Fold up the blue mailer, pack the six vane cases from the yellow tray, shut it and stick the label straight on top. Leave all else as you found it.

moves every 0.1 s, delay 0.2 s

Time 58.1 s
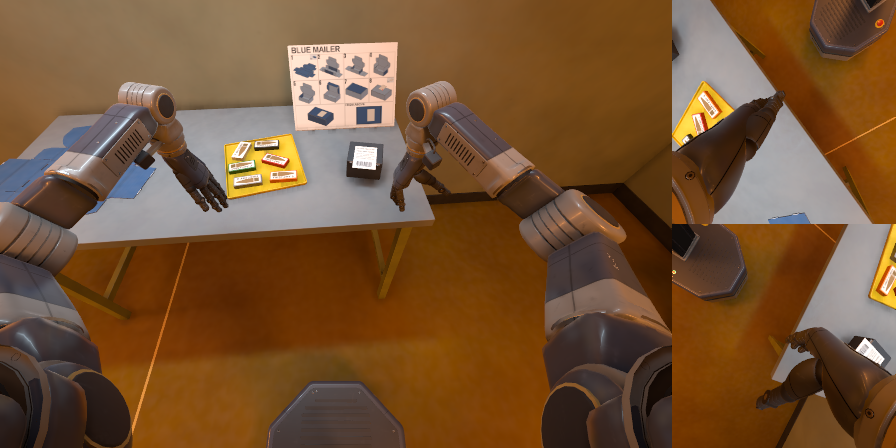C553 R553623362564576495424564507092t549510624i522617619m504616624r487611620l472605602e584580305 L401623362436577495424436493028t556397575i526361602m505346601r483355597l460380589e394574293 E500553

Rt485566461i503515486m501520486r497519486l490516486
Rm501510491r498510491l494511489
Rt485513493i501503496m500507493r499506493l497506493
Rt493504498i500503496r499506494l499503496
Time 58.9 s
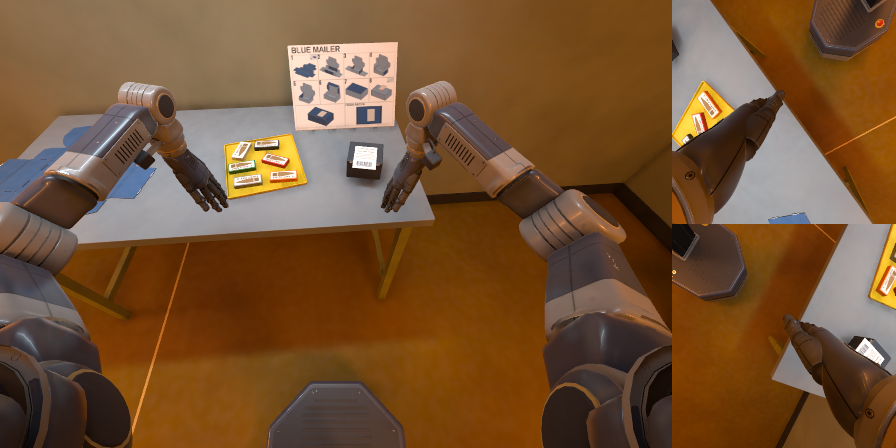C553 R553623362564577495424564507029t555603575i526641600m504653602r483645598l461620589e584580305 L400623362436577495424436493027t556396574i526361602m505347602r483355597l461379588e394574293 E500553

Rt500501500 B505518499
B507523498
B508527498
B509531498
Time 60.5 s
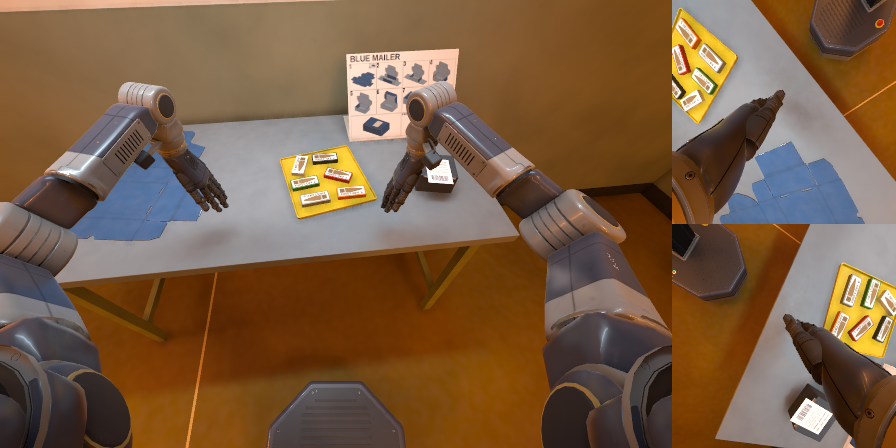C553 R553623362564577495424564507028t555604575i526641600m504653602r482645598l461621588e584580305 L400623362436577495424436493027t556396574i526361602m505347602r483355597l461379588e394574293 E500553

B520568495
B520569495
B520570495
B520570495
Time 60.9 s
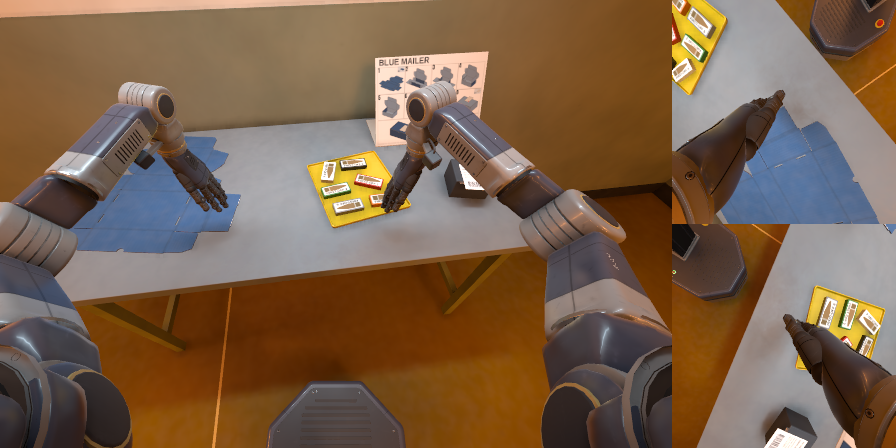C553 R553623362564576495424564507028t555604575i526641600m504653602r482645598l461621588e584580305 L400623362436577495424436493027t556396574i526361602m505347602r483355597l461379588e394574293 E500553

B520570495
B520569495
B520569495
B520568495
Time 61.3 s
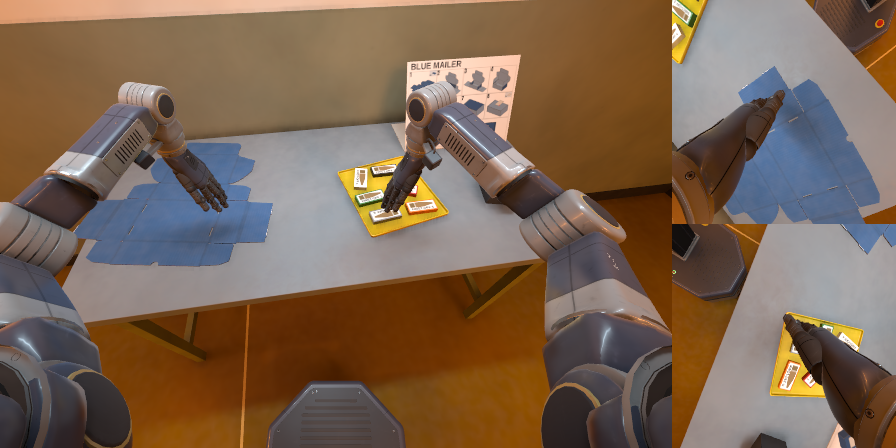C553 R553623362564576495424565507028t555604575i526641600m504653602r482645598l461621588e585580305 L401623362436577495424436493027t556396574i526361602m505347602r483355597l461379588e394574293 E500553

B520567495
B519565495
B518564496
B518562496
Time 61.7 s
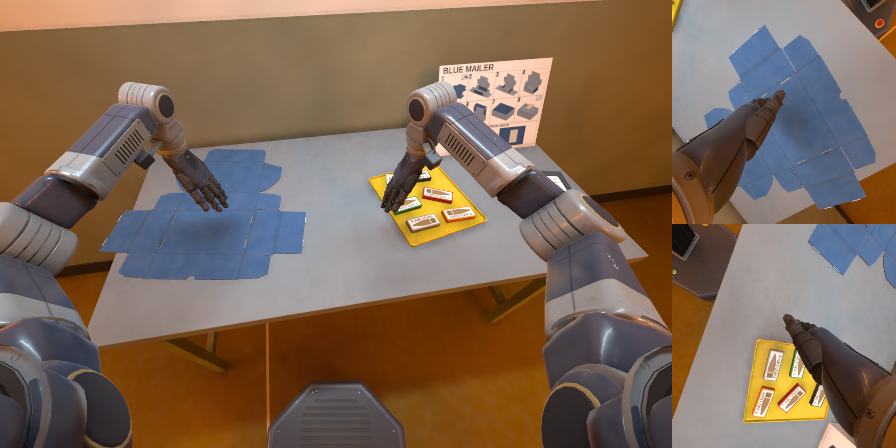C553 R553623362564576495424565507028t555604575i526641600m504653602r482645598l461621588e585580305 L401623362436577495424436493027t556396574i526361602m505347602r483355597l461379588e394574293 E500553

B517559496
B516556496
B516554496
B515551496
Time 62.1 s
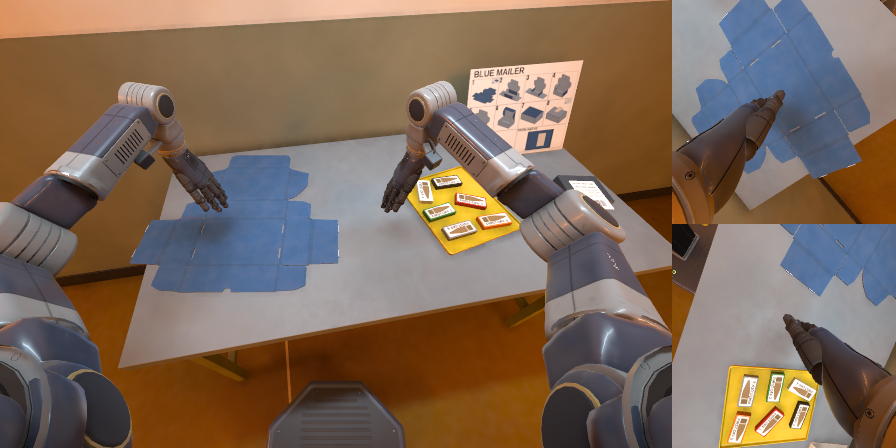C553 R554623362564576495424565507028t555604575i526641600m504653602r482645598l461621588e585580305 L401623362436577495424436493027t556396574i526361602m505347602r483355597l461379588e395574293 E500553

B514547496
B513543497
B512540497
B510536497
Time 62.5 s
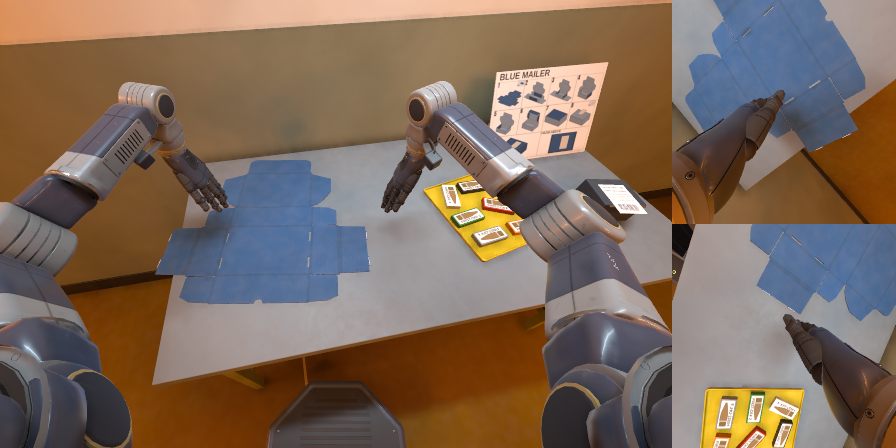C553 R554623362564576495424565507028t555604575i526641600m504653602r482645598l461621588e585580305 L401623362436577495424436493027t556396574i526361602m505347602r483355597l461379588e395574293 E500553

B509532497
B508528498
B507524499
B505519499
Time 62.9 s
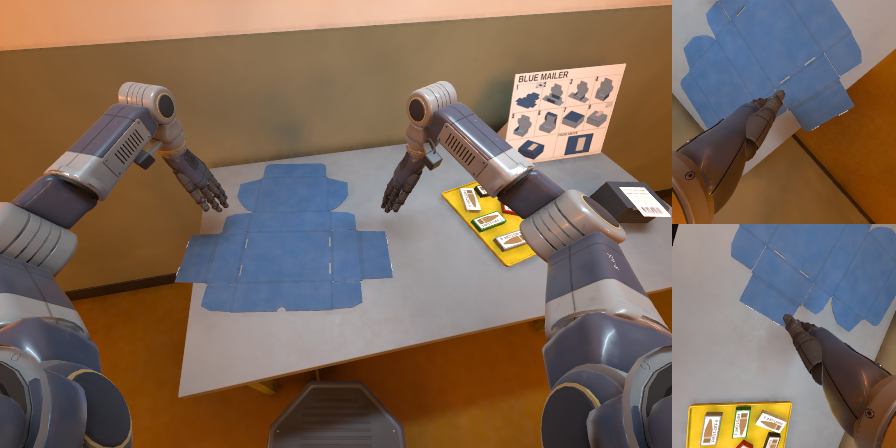C553 R554623362564576495424565507028t555604575i526641600m504653602r482645598l461621588e585580305 L401623362436577495424436493027t556396574i526361602m505347602r483355597l461379588e395574293 E500553

B504514499
B503509499
B501505499
hold
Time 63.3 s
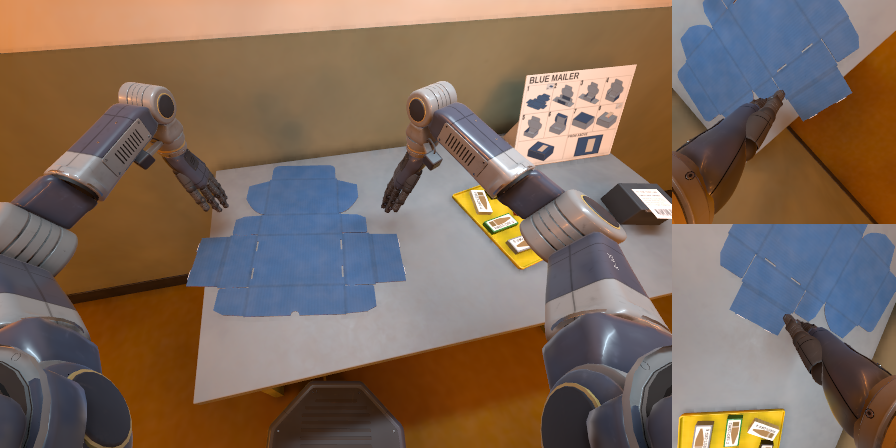C553 R554623362564576495424565507028t555604575i526641600m504653602r482645598l461621588e585580305 L401623362436577495424436493027t556396574i526361602m505347602r483355597l461379588e395574293 E500553

hold
hold
hold
hold
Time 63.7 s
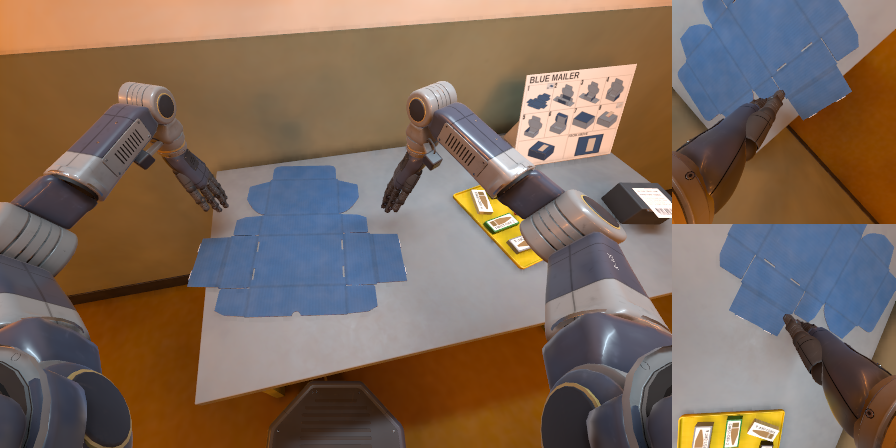C553 R553623362564576495424564507028t555604575i526641600m504653602r482645598l461621588e584580305 L400623362436577495424436493027t556396574i526361602m505347602r483355597l461379588e394574293 E500553

R498521504500499503500 L492520499500499498500
R497542509500498505500 L483541499500498495500
R497549510500498505500 L481549499501498494500
R496546509501498505500 L485547499501499495500
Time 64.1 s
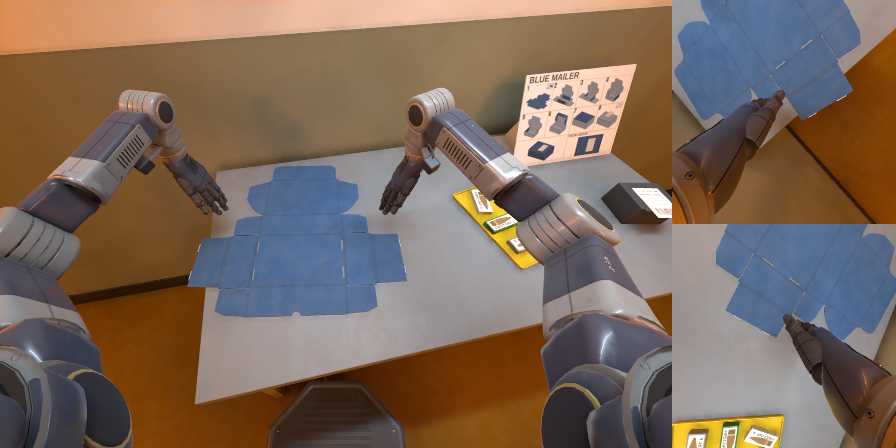C553 R552632364561579495421562506028t555604575i526641600m504653602r482645598l461621588e582584305 L397632362439579494422438492027t556396574i526361602m505347602r483355597l461379588e394578292 E500553

R496542504 L492542499
R496535501501499502500 L500535499501500499500e508511503
R498521499 L503520498
Rm500500499 L501506498
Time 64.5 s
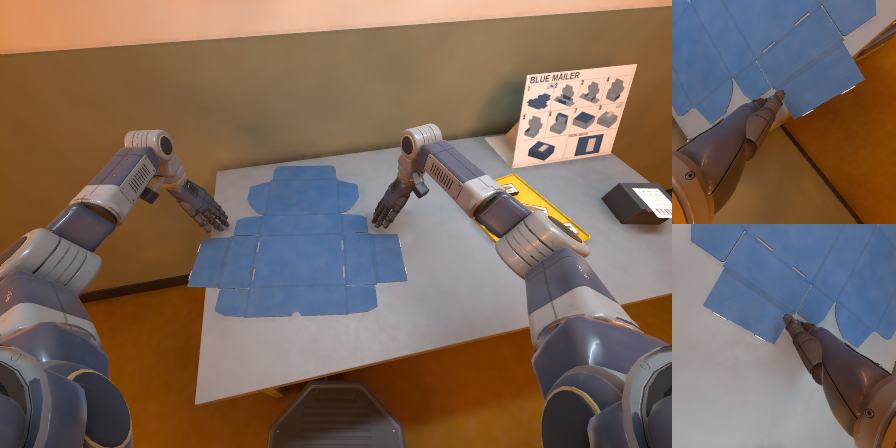C553 R550651367558582496418558504028t555604575i526641600m504653602r482645598l461621588e578591303 L393651362443582493419442491027t556396574i526361602m505347602r483355597l461379588e397586291 E500553

hold
Rm501500500
R500503499499500498500m501499501 L502504500499500501500
R499503498499500502500m501499502 L504503499499500498500
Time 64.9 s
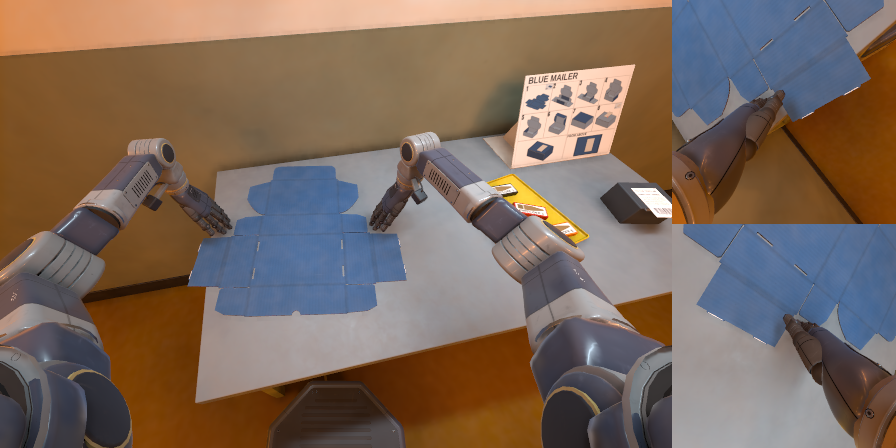C553 R550652368555583498417555505028t555604575i526641600m504653601r482645598l461621588e578592304 L393652363445583495417445490028t556396574i526361602m504346602r483355597l461379588e397586291 E500553

R497504498500500506500m501500501e504501498 L507503498499500495500
R495502498500500504500m501500500 L509502499500500496500
R495500497m500501499 L510500498
R502499495m500502497 L513499496
